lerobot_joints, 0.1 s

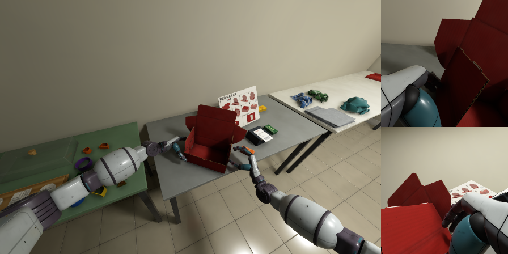R joints 18 53 -43 94 62 38 45, 628 -271 854, 59 79 -16, 74 -46 48, 59, tips 21 18 153, 30 98 154, 6 98 154. L joints 50 41 -60 93 77 -25 37, 682 19 836, -14 -79 -60, -99 15 4, 119, tips 21 22 147, 30 -137 148, 6 -139 150. Torso joints 533. Base. Head 0 42. Camera 157 0 1516, 74 0 -67, 0 -100 0
{"right_j1.pos": 18.4, "right_j2.pos": 52.9, "right_j3.pos": -43.1, "right_j4.pos": 93.9, "right_j5.pos": 62.0, "right_j6.pos": 37.8, "right_j7.pos": 45.3, "right_grip.pos": 50, "right_thumb_x.pos": 21.3, "right_thumb_y.pos": 18.1, "right_thumb_z.pos": 152.8, "right_index_x.pos": 29.9, "right_index_y.pos": 97.8, "right_index_z.pos": 154.4, "right_middle_x.pos": 6.0, "right_middle_y.pos": 98.2, "right_middle_z.pos": 154.4, "left_j1.pos": 49.8, "left_j2.pos": 40.9, "left_j3.pos": -59.6, "left_j4.pos": 92.8, "left_j5.pos": 76.9, "left_j6.pos": -25.1, "left_j7.pos": 37.1, "left_grip.pos": 100, "left_thumb_x.pos": 21.1, "left_thumb_y.pos": 21.9, "left_thumb_z.pos": 147.1, "left_index_x.pos": 29.9, "left_index_y.pos": -137.5, "left_index_z.pos": 148.4, "left_middle_x.pos": 5.8, "left_middle_y.pos": -139.1, "left_middle_z.pos": 149.8, "t1.pos": 532.7, "forward.pos": 0.0, "left.pos": 0.0, "turn_left.pos": 0.0, "pan.pos": -0.1, "tilt.pos": 42.1}

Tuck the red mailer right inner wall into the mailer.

{"right_j1.pos": 20.1, "right_j2.pos": 51.1, "right_j3.pos": -44.7, "right_j4.pos": 90.1, "right_j5.pos": 55.0, "right_j6.pos": 45.5, "right_j7.pos": 45.8, "right_grip.pos": 50, "right_thumb_x.pos": 23.2, "right_thumb_y.pos": 18.9, "right_thumb_z.pos": 153.0, "right_index_x.pos": 29.9, "right_index_y.pos": 98.0, "right_index_z.pos": 154.4, "right_middle_x.pos": 6.0, "right_middle_y.pos": 97.7, "right_middle_z.pos": 154.8, "left_j1.pos": 50.1, "left_j2.pos": 40.7, "left_j3.pos": -59.9, "left_j4.pos": 92.5, "left_j5.pos": 79.1, "left_j6.pos": -25.5, "left_j7.pos": 34.7, "left_grip.pos": 100, "left_thumb_x.pos": 21.0, "left_thumb_y.pos": 22.0, "left_thumb_z.pos": 147.1, "left_index_x.pos": 32.4, "left_index_y.pos": -129.6, "left_index_z.pos": 151.2, "left_middle_x.pos": 5.9, "left_middle_y.pos": -139.2, "left_middle_z.pos": 149.7, "t1.pos": 532.7, "forward.pos": 0.1, "left.pos": 0.0, "turn_left.pos": 0.0, "pan.pos": -0.1, "tilt.pos": 42.1}
